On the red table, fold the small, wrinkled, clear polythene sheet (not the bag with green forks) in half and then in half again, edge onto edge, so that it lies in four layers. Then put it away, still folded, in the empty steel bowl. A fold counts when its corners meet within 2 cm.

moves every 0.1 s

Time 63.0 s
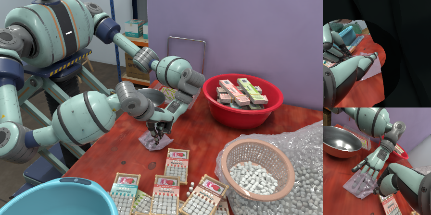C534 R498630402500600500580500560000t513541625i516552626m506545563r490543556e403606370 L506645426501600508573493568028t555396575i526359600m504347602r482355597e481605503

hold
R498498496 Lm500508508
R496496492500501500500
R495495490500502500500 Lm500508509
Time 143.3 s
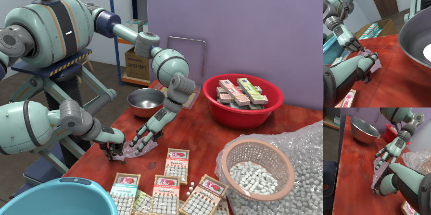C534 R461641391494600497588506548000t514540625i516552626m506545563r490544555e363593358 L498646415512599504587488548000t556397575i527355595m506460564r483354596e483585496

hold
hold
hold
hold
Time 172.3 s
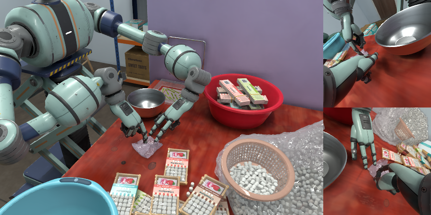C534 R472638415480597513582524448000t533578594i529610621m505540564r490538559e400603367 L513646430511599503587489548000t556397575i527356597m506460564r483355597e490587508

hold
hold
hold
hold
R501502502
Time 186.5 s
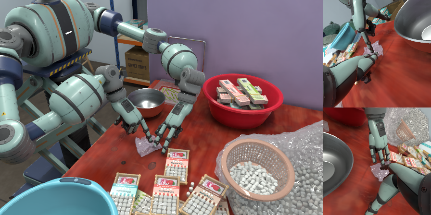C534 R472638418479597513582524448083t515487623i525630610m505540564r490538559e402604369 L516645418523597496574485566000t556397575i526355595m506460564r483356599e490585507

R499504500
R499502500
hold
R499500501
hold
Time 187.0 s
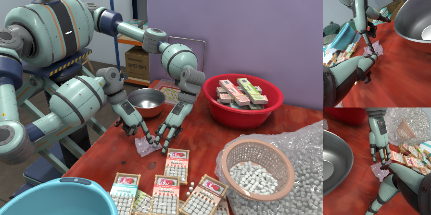C534 R472640418480597513582524448083t515487623i525630610m505540564r490538559e402605369 L516645418523597496574485566000t556397575i526355595m506460564r483356599e490585507

hold
hold
R499499503
R499499505
R499499506
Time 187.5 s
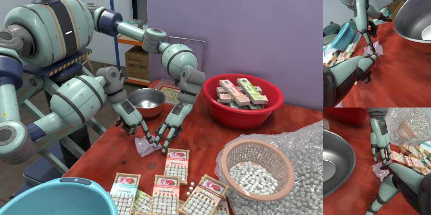C534 R472639419480597513582524448083t515487623i525630610m505540564r490538559e403605369 L516645418523597496574485566000t556397575i526355595m506460564r483356599e490585507

R499499505
R499499505
R499499505
hold
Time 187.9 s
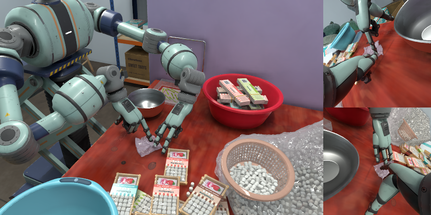C534 R472639421480597513582524448083t515487623i525630610m505540564r490538559e404606370 L516645418523597496574485566000t556397575i526355595m506460564r483356599e490585507

hold
hold
R499495499
R499492498
R499492495
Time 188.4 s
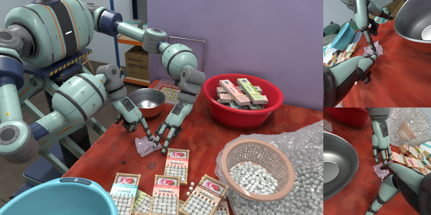C534 R472638421480597513582524448083t515487623i525630610m505540564r490538559e404605370 L516645418523597496574485566000t556397575i526355595m506460564r483356599e490585507

R499495493
R499500501 L498499502500500500500
hold
R499500503
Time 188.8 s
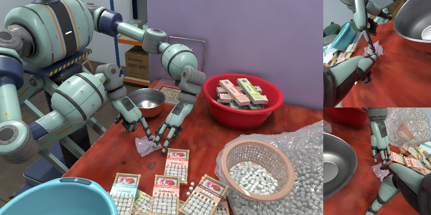C534 R472637420480597513582524448083t515487623i525630610m505540564r490538559e404605370 L516645418522597496574486566000t556397575i526355595m506460564r483356599e490585507

hold
hold
R499506495
R500511491
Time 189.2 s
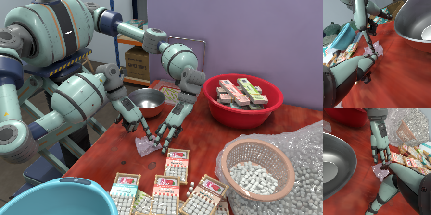C534 R472638419480597513582524448083t515487623i525630610m505540564r490538559e403605369 L516645418522597496574486566000t556397575i526355595m506460564r483356599e490585507

R499508493
hold
R499500501
R499500501
hold
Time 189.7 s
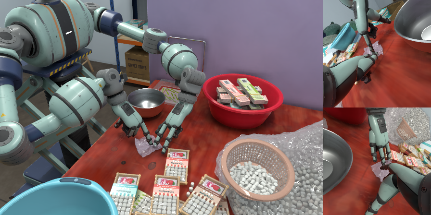C534 R472640418480597513582524448083t515487623i524631610m505540564r490538559e401605369 L516645418522597496574486566000t556397575i526355596m506460564r483356599e490585507

hold
hold
R499500503
R499500505
R499499506
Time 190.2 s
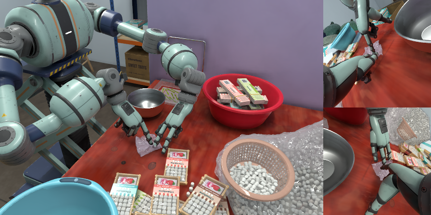C534 R472640418480597513582524448083t515487623i524631610m505540564r490538559e402606369 L516645418522597496574486566000t556397575i526355596m506460564r483356599e490585507

R499499507
R499499507
R499500506
hold
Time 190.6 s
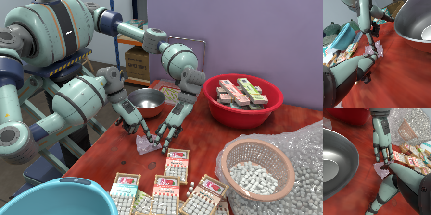C534 R472640421480597513582524448083t515487623i524631610m505540564r490538559e403606370 L516645418522597496574486566000t556397575i527355596m506460564r483356599e490585507

hold
R499499501
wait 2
R499500502
R498500504
R497500505
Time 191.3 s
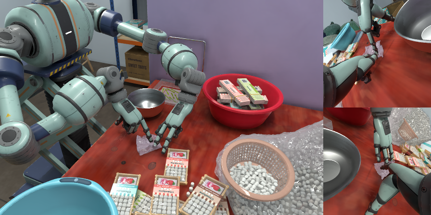C534 R472640422480597513582524448083t515487623i524631610m505540564r490538559e404607371 L516645418522597496574486566000t556397575i527355596m506460564r483356599e490585507

R497500505
R497500505
R497499505
R498499504
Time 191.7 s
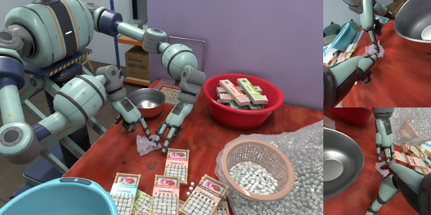C534 R471640424480597513582524448083t515487623i524631610m505540564r490538559e405607371 L516645418522597496574486566000t556397575i527355596m506460564r483356599e490585507

hold
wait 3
R498500502
R497500504
R497500505
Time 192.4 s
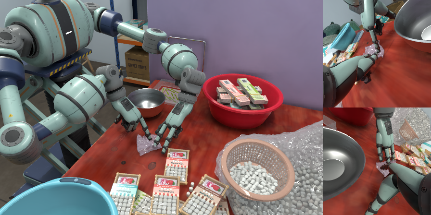C534 R471640425480597513582524448083t515487623i524631610m505540564r490538559e405608372 L516645418522597496574486566000t556397575i527355596m506460564r483356599e490585507

R498500505
R498499505
R497499505
hold
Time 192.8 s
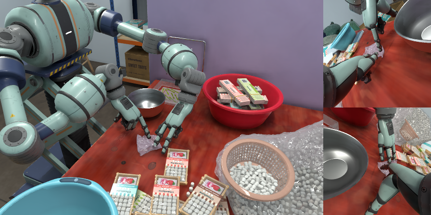C534 R470640426480597513582524448083t515487623i524631610m505540564r490538559e406608372 L516645418522597496574486566000t556397575i527355596m506460564r483356599e490585507

hold
R499500501
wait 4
R499500500 L497500502
R496501499 L496500501
R493501497 L494500500
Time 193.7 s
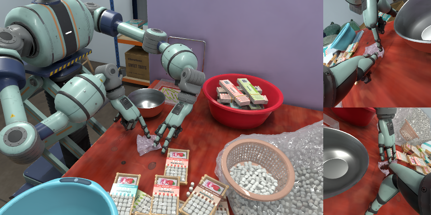C534 R470641427480597513582524448083t515487623i524631610m505540564r490538559e406608372 L515645418522597496574486566000t556397575i526355595m506460564r483356599e490585507

R490500495i499498502 L493500498
R488500493i499497502 L492500498
R488500493i499498501 L492500498
R488500494i500503498 L492500499
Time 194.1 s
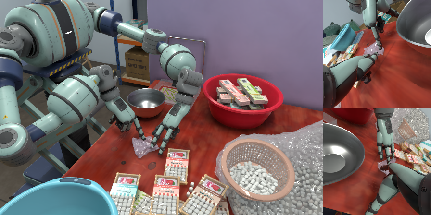C534 R465640424480597513582523448082t515487623i524629611m505540564r490538559e401608370 L513645416522597496574486566000t556397575i527355595m506460564r483356599e490585506

R489501495i500506495 L493500499
R491501496i500503498 L495500500
R495500498i500499501 L496499500
hold
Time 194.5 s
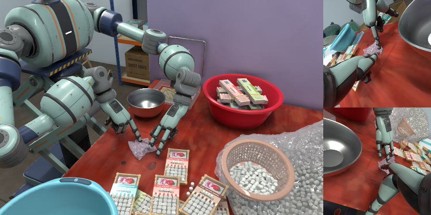C534 R462641422480597513582524448084t515487623i524633608m505540564r490538559e397607368 L511645415522597496574486566000t556397575i526355595m506460564r483356599e490585506

Ri500497502
hold
hold
Ri500498502
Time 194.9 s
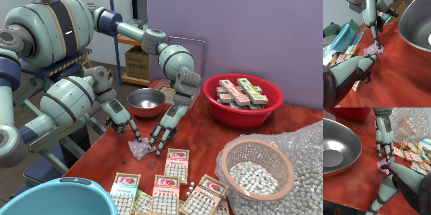C534 R462641422480597513582524448083t515487623i524631609m505540564r490538559e397607368 L511645415522597496574486566000t556397575i526355595m506460564r483356599e490585506

Ri500497503
R499499500i500496504
R499496500i500495504 L499496502
R499493500i500498502 L500492503
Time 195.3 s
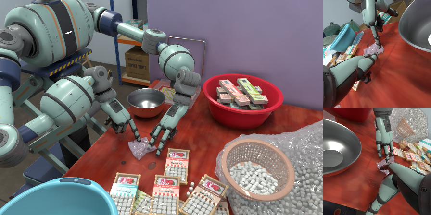C534 R462640422480597513582524448082t515487623i524630611m505540564r490538559e397607368 L511645415522597496574486566000t556397575i527355595m506460564r483356599e490585506

R501490498500498500500i500501499 L500489504
R503489495500496499500 L500488505
R506490488499493498500i500504497 L501486507
R497502502500501500500 L497502501
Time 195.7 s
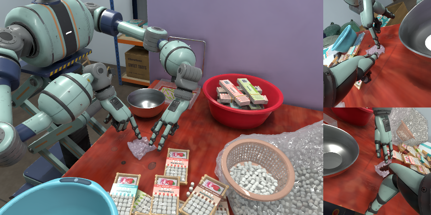C534 R463637420480597512584523451081t515487623i524627613m505540564r490538559e397604366 L512641416523597496574485566000t556397575i527356597m506460564r483356599e491583508

R494506509
Ri500500499
hold
hold
